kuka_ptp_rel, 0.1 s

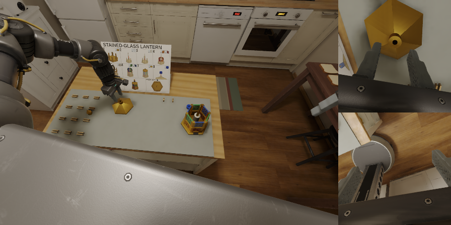R joints -25 135 30 127 -61 29 157, 404 -378 433, 0 0 -100, 0 -100 0, 110. L joints 90 47 -127 87 -53 2 -146, 510 431 109, 0 0 -100, -99 12 0, 42. Torso joints 868. Base. Head 15 59. Camera 116 17 748, 49 13 -86, 26 -97 0

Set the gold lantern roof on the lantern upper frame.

R: PTP_REL {A1 -0.02, A2 -0.01, A3 -0.03, A4 -0.07, A5 -0.01, A6 0.01, A7 -0.08}
L: PTP_REL {A1 -0.62, A2 -0.28, A3 0.01, A4 -0.44, A5 0.44, A6 -0.14, A7 -0.06}
